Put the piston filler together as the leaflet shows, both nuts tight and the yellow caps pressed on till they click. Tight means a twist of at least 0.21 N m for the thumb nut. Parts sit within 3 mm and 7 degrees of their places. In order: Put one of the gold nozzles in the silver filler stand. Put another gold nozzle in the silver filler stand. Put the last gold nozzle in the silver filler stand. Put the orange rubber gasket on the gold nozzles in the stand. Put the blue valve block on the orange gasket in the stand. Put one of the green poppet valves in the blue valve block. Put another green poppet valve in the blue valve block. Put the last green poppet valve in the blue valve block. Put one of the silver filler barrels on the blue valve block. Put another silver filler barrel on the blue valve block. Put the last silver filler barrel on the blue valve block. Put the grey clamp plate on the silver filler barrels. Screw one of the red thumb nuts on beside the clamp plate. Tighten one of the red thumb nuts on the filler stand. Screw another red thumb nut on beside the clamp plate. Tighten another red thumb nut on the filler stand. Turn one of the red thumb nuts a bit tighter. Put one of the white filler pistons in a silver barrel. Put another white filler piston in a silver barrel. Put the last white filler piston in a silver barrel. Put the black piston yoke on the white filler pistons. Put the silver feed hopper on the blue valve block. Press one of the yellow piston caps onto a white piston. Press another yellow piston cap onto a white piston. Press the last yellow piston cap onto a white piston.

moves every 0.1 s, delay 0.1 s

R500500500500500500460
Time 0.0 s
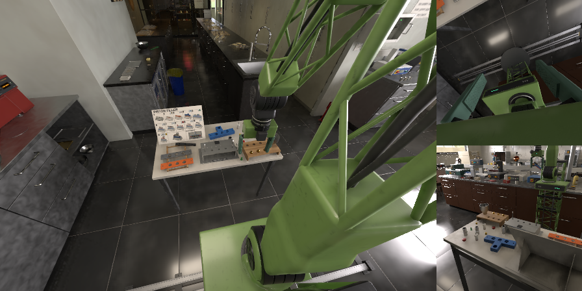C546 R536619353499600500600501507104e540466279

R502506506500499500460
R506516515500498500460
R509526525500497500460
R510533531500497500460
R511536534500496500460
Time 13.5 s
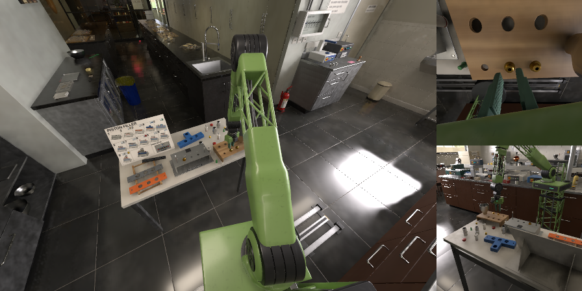C546 R523719449499600500574501567026e527546414

hold
hold
hold
R499500500
hold
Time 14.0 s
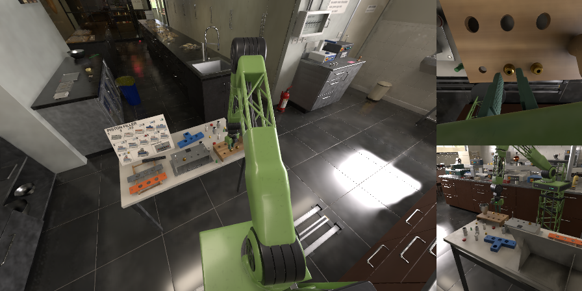C546 R523720449499600500574501567026e527546414

hold
hold
R502504499
R503509499
R502515499499500500500
R501516499
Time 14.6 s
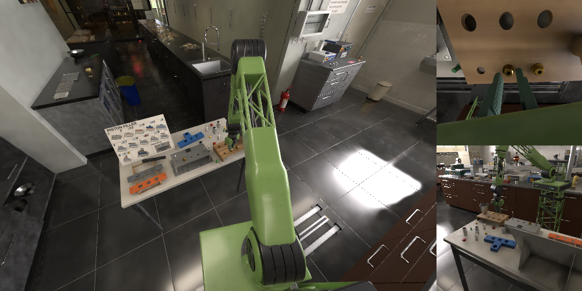C546 R524724449499600500574501567026e527549416

R500511500
hold
hold
hold
hold
R501500499500500500481
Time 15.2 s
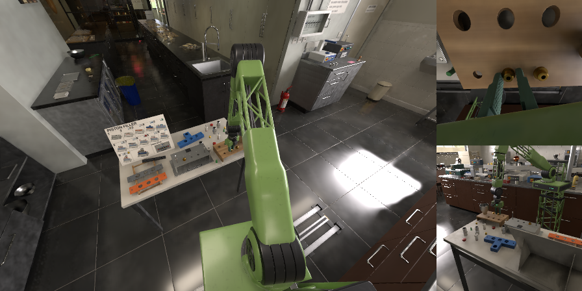C546 R524727449499600499574501567026e527552418

hold
R500500500
hold
hold
hold
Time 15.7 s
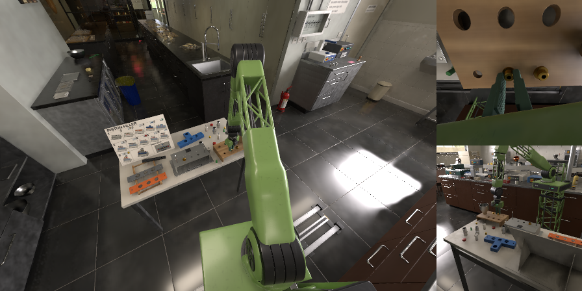C546 R524727449499600499574501567016e527552418

R500493500
R500480500
R499466499
R498457499500499500500
R489456497500497500500
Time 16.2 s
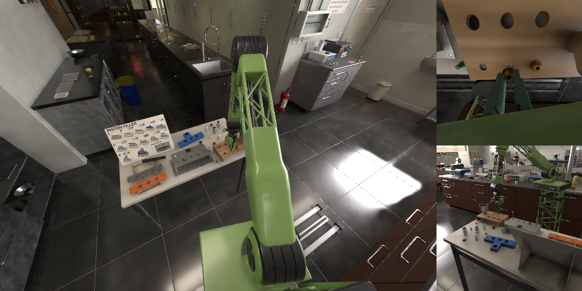C546 R524714448499600500574501567016e527541411

R475463493500496500500
R462474490500495500500
R455484488500496500500
R453490485500496500500
R451494484500496500500
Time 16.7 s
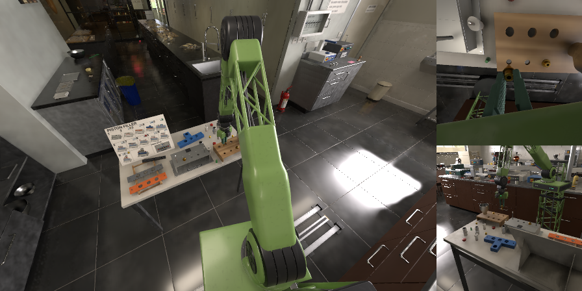C546 R504701442499600500568500573016e513530400

R451495484499496500500
R450495484499496500500
R450494485500497501500
R450492487500497501500
R451492487500496500500
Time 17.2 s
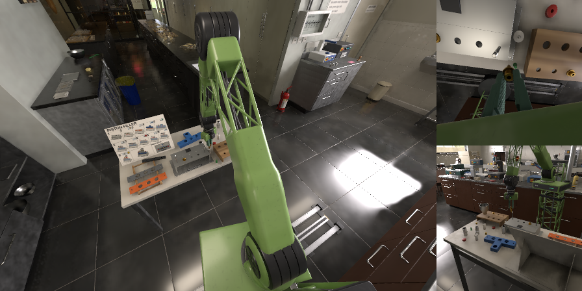C546 R477697434499600500563501577016e493527392

R450494487500496500500
R451499486500496501500
R453505485500496501500
R461515487500496500500
R473528492500496500500
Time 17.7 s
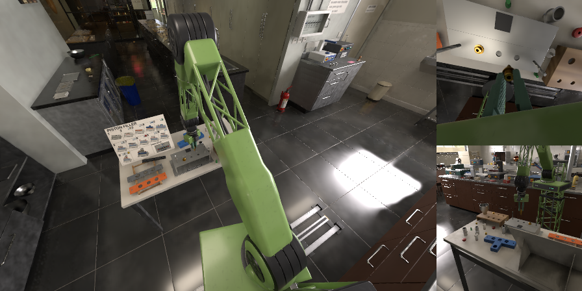C546 R452699426500600500557501582016e475530386

R486532498500497501500
R495526500
R499514499500499500500
R500506499
hold
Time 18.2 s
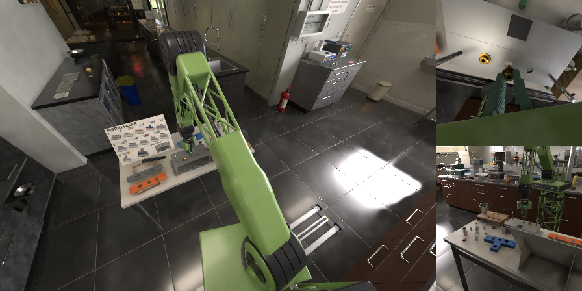C546 R448710425499600499554501584016e469538390

hold
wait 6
R500501500
R500503499
R500510499
R500516499
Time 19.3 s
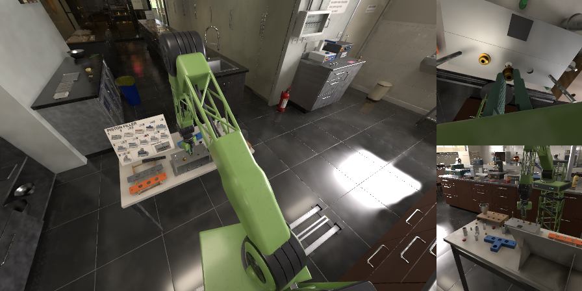C546 R448711425499600499554501584016e468540391

R500519499
R500517500
R500513501
R500510501
hold
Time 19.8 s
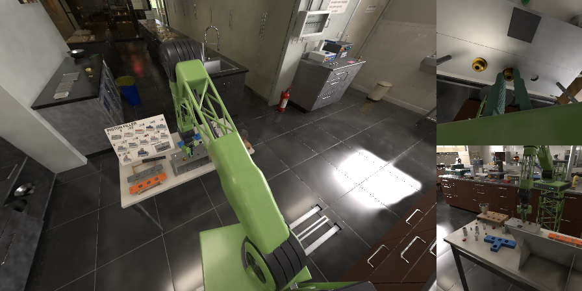C546 R448720425499600499554501584016e466547394

R500501500
hold
hold
R500500500
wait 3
R500500500500500500514
R500500500500500500508
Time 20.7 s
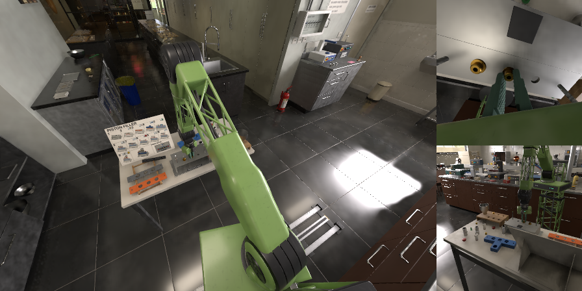C546 R448720425499600499554501584019e466547395

hold
hold
R500495500
R500483500500499500500
R503470500500496499500
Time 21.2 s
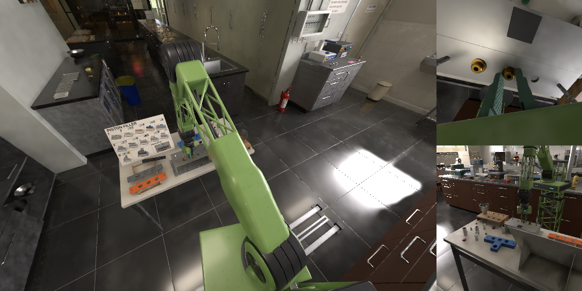C546 R448717425499600499554501584025e467544393

R509462501499491498500
R519461505498487497500
R533469510498485497500
R545479514498484496500
R549487516499485496500
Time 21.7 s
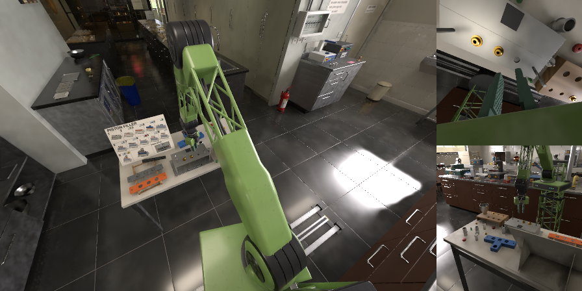C546 R461700429505600497532501595025e479530389

R549491517499487496500
R550492519499487496500
R550493520499487497500
R549495519500487497500
R549496518500487496500
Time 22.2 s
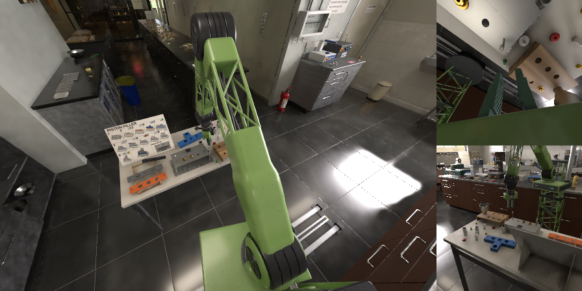C546 R488696439511599498508501600025e497527394

R549495518500488496500
R550494518501488496500
R550495516501487496500
R549496515501487496500
R549495518501487496500
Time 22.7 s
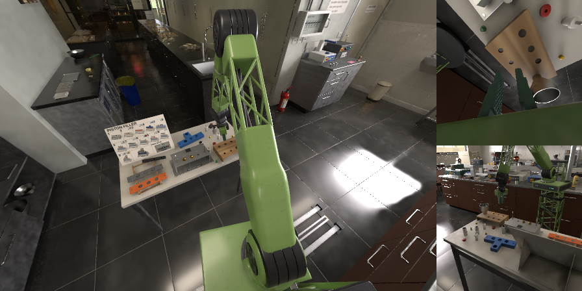C546 R516693449518598502483501599025e514526397

R548498520501486496500
R545507520501485496500
R536520516501485496500
R522536509501487497500
R509547504502491498500
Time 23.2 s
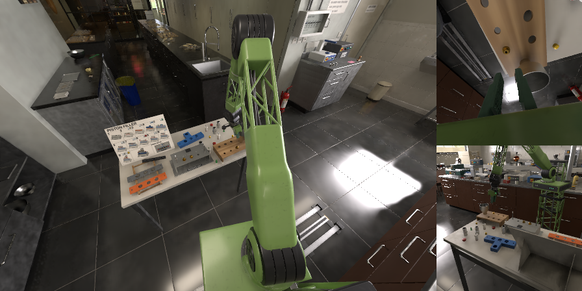C546 R537701458522597509458501591025e527533405

R502551502
R500544501
R501532500
R501519499
R500507499500500500500
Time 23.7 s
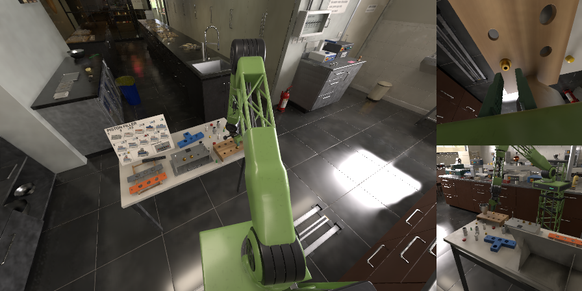C546 R538721458523597511455500589025e527549416

hold
R500500500
hold
hold
hold
R500503498
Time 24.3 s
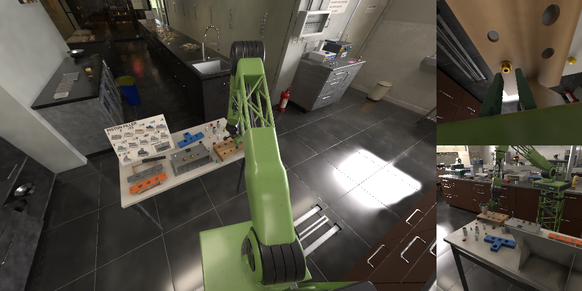C546 R538721458523597511455500589025e527549416

R500507496
R500512497
R500514498
R500509499
hold
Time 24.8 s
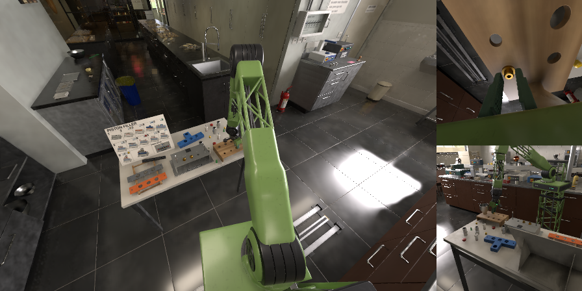C546 R538726456523597511455501589025e526553418

hold
hold
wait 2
R500500500500500500483
hold
hold
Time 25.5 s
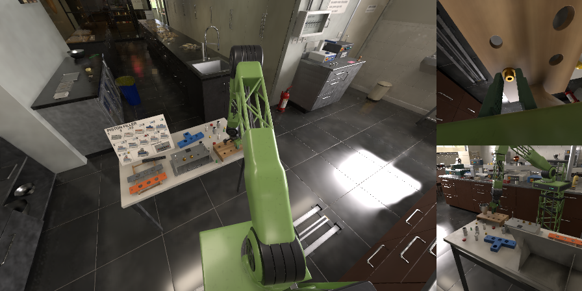C546 R538726457523597511455501589019e526553418

hold
hold
hold
R500492500
R500478499
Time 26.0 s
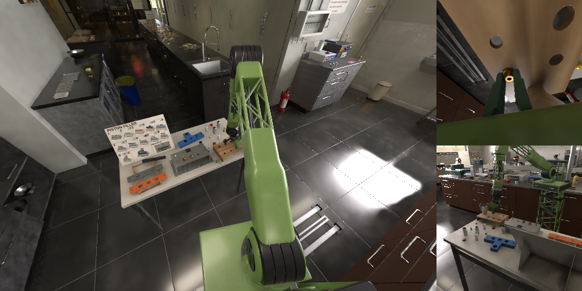C546 R538726456523597511455501589017e526552418

R499462499
R498452500
R494449499
R489451496
R478459492
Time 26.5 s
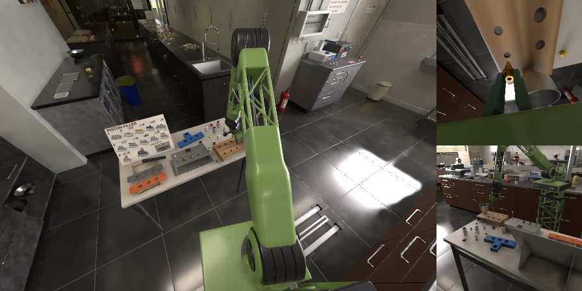C546 R536704456523597511455500589017e525532404

R465471487
R455482485
R451489484
R451493485
R450494485
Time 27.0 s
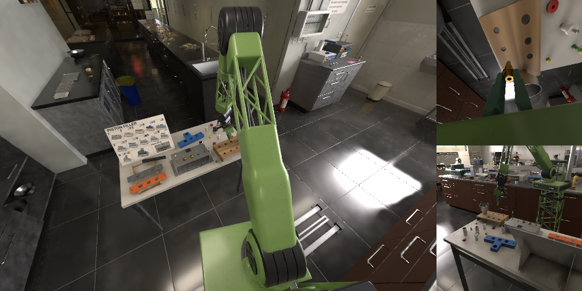C546 R514691449523597511455500589017e509524394

R450494485
R450494485
R450494486
R450495486
R450496486
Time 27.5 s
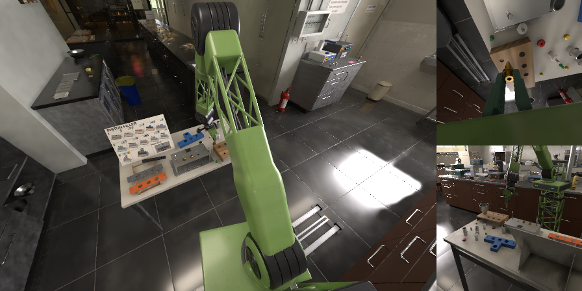C546 R487688440523597511455501589017e490522386

R451499486
R454509486
R459525488
R470538492
R485544495
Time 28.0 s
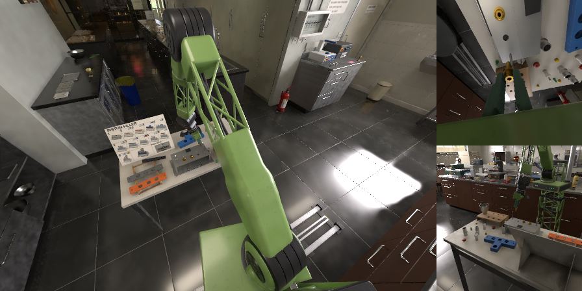C546 R463694433523597511455501589017e472530384

R496539497
R499528499
R499516499
hold
R500501500
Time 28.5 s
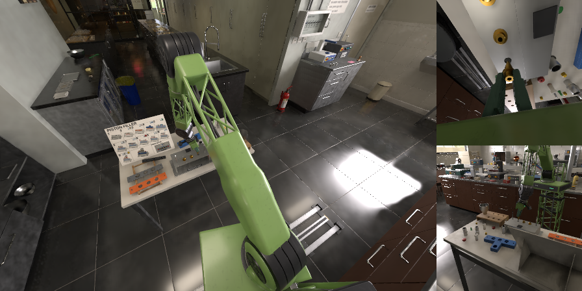C546 R460710432523597511455501589017e467540390

hold
hold
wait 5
R502501501
R504503502
R503510502
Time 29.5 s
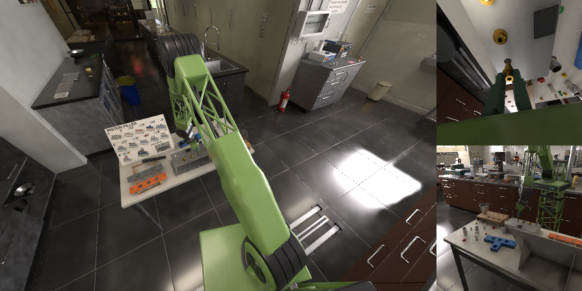C546 R461711432523597511455501589017e467541391

R501516501
R500517501
R500515501
R500512500
R500510500
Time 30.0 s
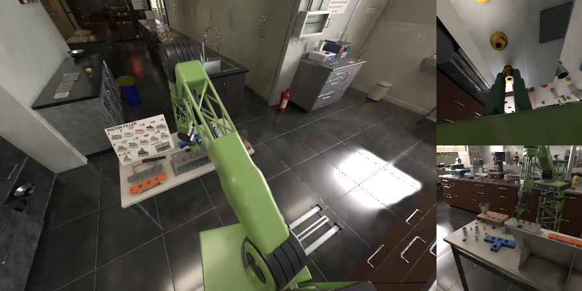C546 R461719433523597510455501589017e465547394

R500505500
hold
hold
R501500500500500500514
R501500500500500500508
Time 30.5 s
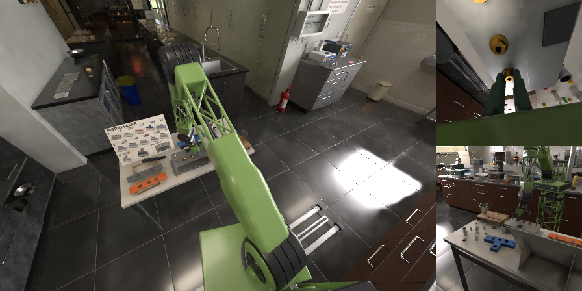C546 R461720432523597511455501589018e465548395

hold
hold
R499498500
R500487501
R501474502
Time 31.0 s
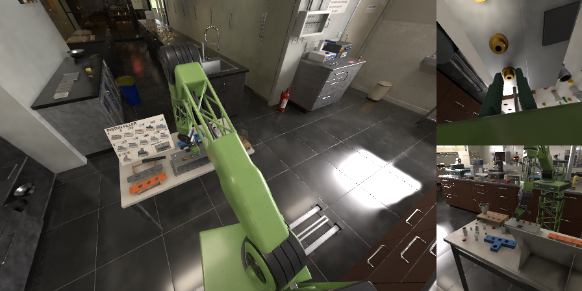C546 R461718433523597511455501589025e466546394

R501462501
R501457501
R500459500
R500466500
R499481500
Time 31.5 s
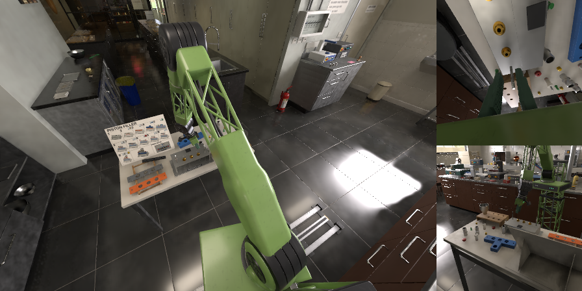C546 R461697433523597511455500589025e472530384

hold
hold
hold
B500500501
B500500508
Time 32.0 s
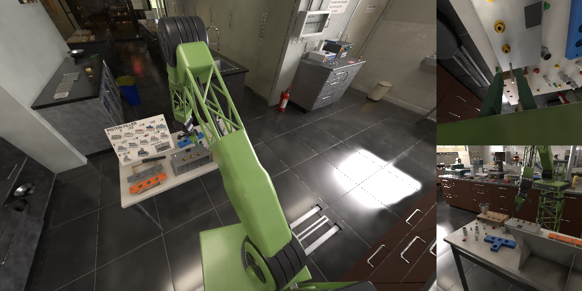C546 R461696433523597511455501589025e472529383

B500500522
B500500539
B500500552
B500500562
B500500568
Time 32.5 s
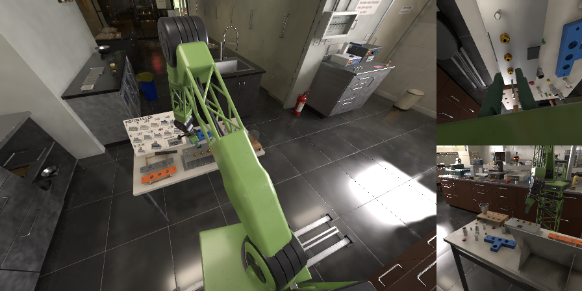C546 R461696433523597511455501589025e475529385

B500500569
B500500567
B500500561
B500500550
B500500537
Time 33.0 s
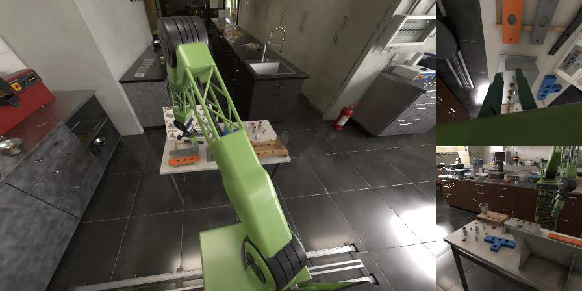C546 R461696433523597511455501589025e472529384

B500500522
hold
R501500500
hold
hold
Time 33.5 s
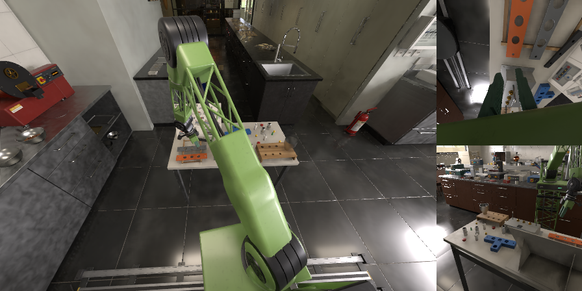C546 R461696433523597511455501589025e472529384

hold
R493511503499504502540
R485523505498508505540
R479534508497512508538
R476538509497514510500
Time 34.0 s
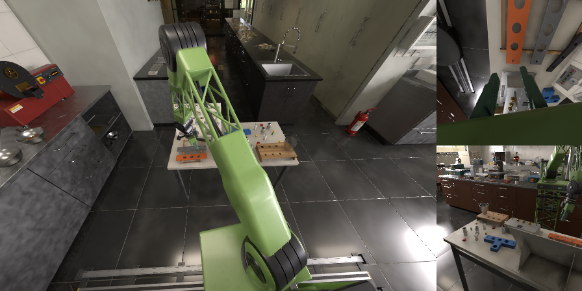C546 R456704435517598506465500594055e470537389

R476537509497514510500
R477534509497514510500
R479532507498513509500
R483532506499510508500
R489528504500506505500
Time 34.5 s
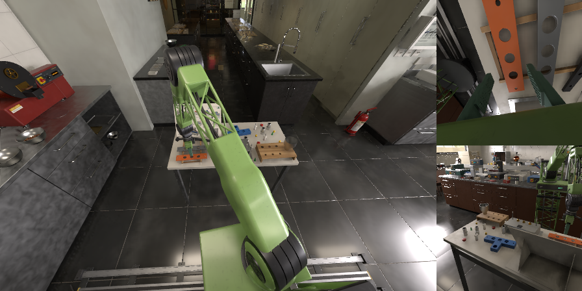C546 R444723439502600499488501599067e466553399

R496519502
R499509500
hold
hold
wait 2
R503504500
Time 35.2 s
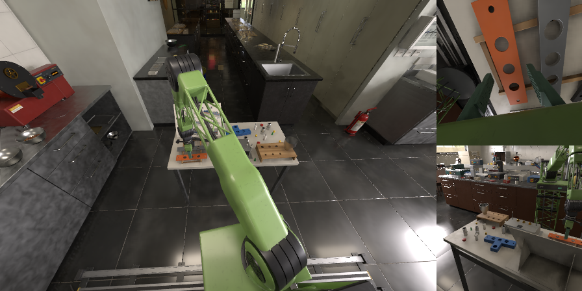C546 R443728439500600499490501600067e465558401

R504508500
R503514500
R501517500
R501517500
R501513500
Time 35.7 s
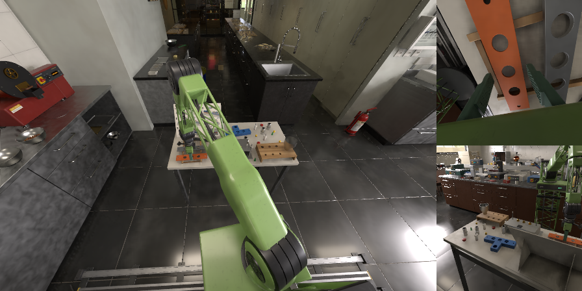C546 R444735439500600499490501600067e464563404

R500507499
hold
R500500500
hold
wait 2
R500500500500500500475
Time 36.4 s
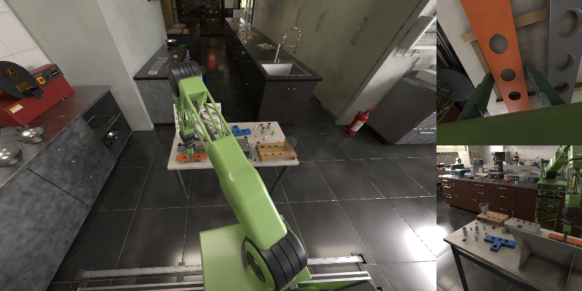C546 R444737439500600499490501600067e464565405

hold
hold
hold
hold
hold
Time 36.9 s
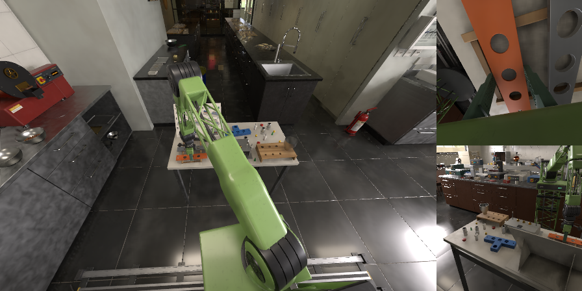C546 R444737439500600499490501600055e464565405

R500497500
R500485500
R500471500
R500457499500501500500
R501448499
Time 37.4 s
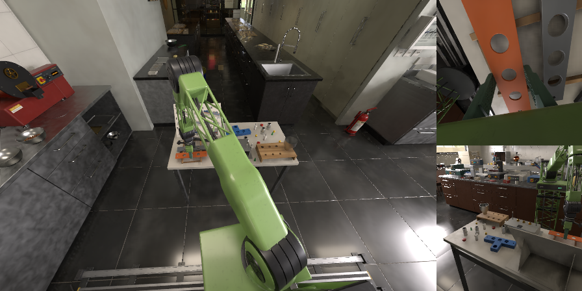C546 R444726439500600500491500600055e466555400

R507445499499501500500
R516447501499501500500
R529457504
R541467506500501500500
R549479507
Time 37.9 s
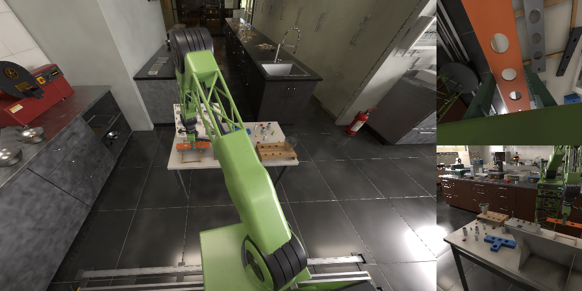C546 R456701441499600499493501600055e480534393

R553488507500501500500
R557491508
R559491509
R558493508500501500500
R556494507
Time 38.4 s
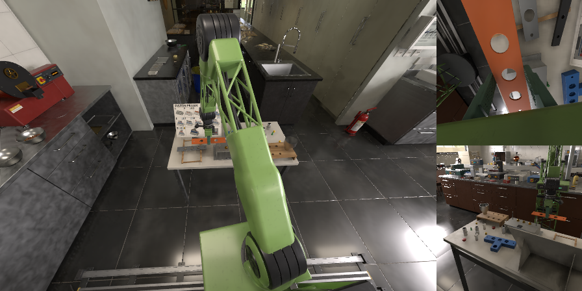C546 R487695445499600499494501600055e502528396

R556493507500501499500
R556491506
R555491506
R554494507500501500500
R549503507
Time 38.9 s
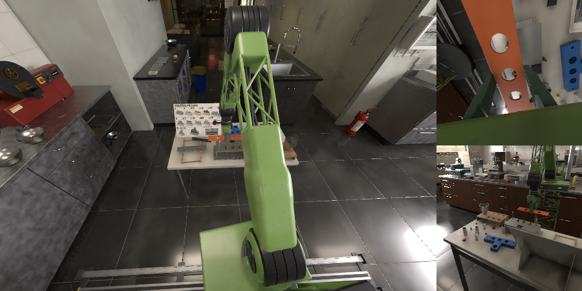C546 R517691449499600499495501600055e524524397

R541512505
R523518503500501499500
R508519501
R500513500
hold
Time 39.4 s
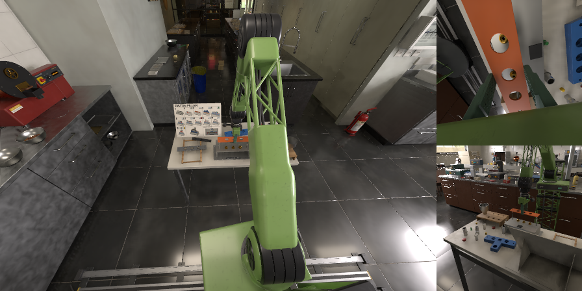C546 R528699450500600499496501600055e532530403

hold
hold
hold
hold
hold
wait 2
